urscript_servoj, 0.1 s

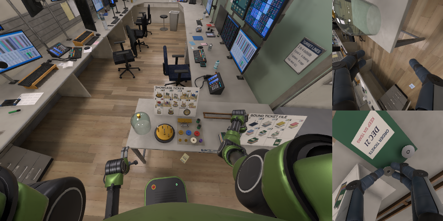R joints 40 26 58 -36 -90 -78, 446 -600 80, 4 3 -100, 76 65 5, 14, tips 0 -16 144, 12 15 146, -12 16 146. L joints 4 -38 129 0 -86 1, 326 242 146, 70 7 -71, -71 -6 -70, 98, tips 0 58 145, 12 -57 146, -12 -57 147. Torso joints 813. Base. Camera 104 -8 959, 58 -5 -81, -9 -100 0
servoj([0.6913, 0.4484, 1.0070, -0.6367, -1.5782, -1.3626]) # right
rq_move(226) # right
set_thumb([0.000, -0.016, 0.144]) # right
set_index([0.012, 0.015, 0.146]) # right
set_middle([-0.012, 0.016, 0.146]) # right
servoj([0.0780, -0.6679, 2.2552, -0.0045, -1.5091, 0.0131]) # left
rq_move(57) # left
set_thumb([0.000, 0.058, 0.145]) # left
set_index([0.012, -0.057, 0.146]) # left
set_middle([-0.012, -0.057, 0.147]) # left
set_torso([0.813])
set_base([0.000, 0.000, 0.0000])

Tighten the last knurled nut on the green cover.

servoj([0.7173, 0.5731, 0.8041, -0.4758, -1.8208, -0.8365]) # right
rq_move(255) # right
set_thumb([0.000, 0.007, 0.132]) # right
set_index([0.012, -0.003, 0.138]) # right
set_middle([-0.012, -0.001, 0.139]) # right
servoj([0.0766, -0.6671, 2.2549, -0.0049, -1.5101, 0.0146]) # left
rq_move(56) # left
set_thumb([0.000, 0.059, 0.145]) # left
set_index([0.012, -0.058, 0.146]) # left
set_base([0.000, 0.000, 0.0002])
